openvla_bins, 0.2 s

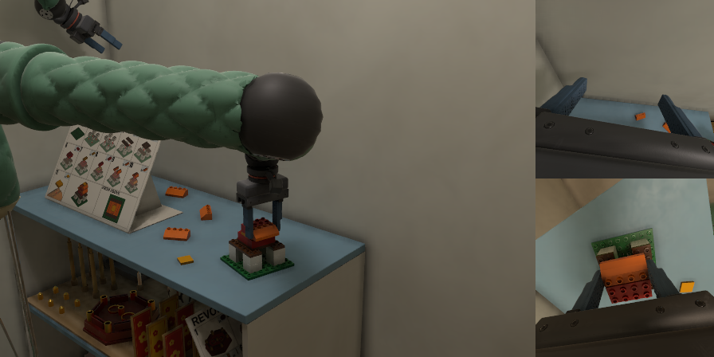R -11 116 1354, 0 95 33, -83 18 -52, 63. L -496 -410 1849, 65 46 60, 65 6 -76, 110. Base. Camera 643, -1 -95 -32

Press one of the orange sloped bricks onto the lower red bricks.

128 126 127 128 128 128 122 128 128 128 128 128 128 255 128 128 128
